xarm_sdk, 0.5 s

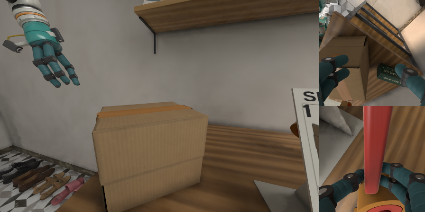R 396 -572 181, 8 56 -83, 99 3 12, 15, tips 0 -17 145, 12 15 146, -12 14 146. L 586 177 278, -2 -34 -94, 100 7 -4, 71, tips 0 45 146, 12 -44 147, -12 -43 147. Base. Head -12 14. Camera 200 -20 283, 95 -20 -24, -21 -98 0
right.set_servo_cartesian([396.3, -571.8, 181.4, 171.8, -33.3, 96.1])
right.set_gripper_position(101)
right.move_thumb(0.0, -17.2, 144.8)
right.move_index(11.5, 15.4, 145.5)
right.move_middle(-11.5, 14.3, 146.3)
left.set_servo_cartesian([586.2, 177.0, 277.6, -177.3, 20.0, 95.0])
left.set_gripper_position(480)
left.move_thumb(0.0, 45.0, 145.8)
left.move_index(11.5, -43.7, 146.6)
left.move_middle(-11.5, -42.9, 146.7)
base.move(0.0, 0.0, 0.0)
head.move(-12.0, 14.1)

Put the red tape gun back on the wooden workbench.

right.set_servo_cartesian([389.5, -606.4, 156.1, 172.9, -24.4, 105.3])
right.set_gripper_position(0)
right.move_thumb(0.0, 8.9, 131.9)
right.move_index(11.5, -8.5, 133.8)
right.move_middle(-11.5, -4.5, 137.5)
left.set_servo_cartesian([586.0, 177.3, 277.7, -177.3, 20.0, 95.0])
left.set_gripper_position(481)
left.move_thumb(0.0, 44.8, 145.8)
left.move_index(11.5, -43.8, 146.5)
base.move(0.1, -0.1, 0.0)
